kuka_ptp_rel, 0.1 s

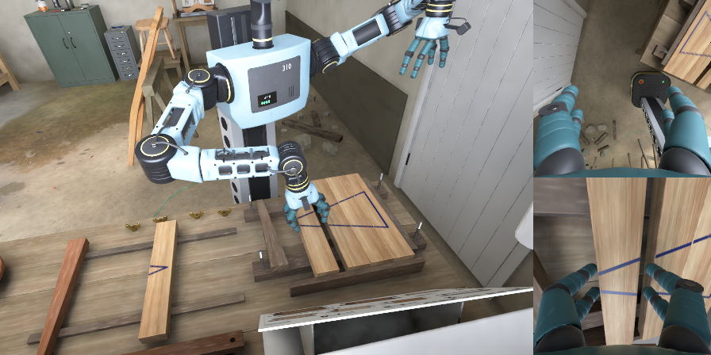R joints 72 50 -83 113 78 -74 -5, 444 -125 66, 9 22 -97, 37 90 23, 62, tips 19 -40 131, 19 38 131, -19 38 131, -19 -40 131. L joints 141 68 -107 102 -64 115 -53, 389 337 372, 0 0 -100, 0 -100 0, 112, tips 19 66 131, 19 -66 131, -19 -66 131, -19 66 131. Torso joints 579. Base. Camera 880 -508 676, -68 40 -62, 54 84 -6

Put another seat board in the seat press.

R: PTP_REL {A1 0.01, A2 -1.17, A3 -0.03, A4 -0.73, A5 -0.24, A6 -0.12, A7 0.43}
R: GRIP(61.4)
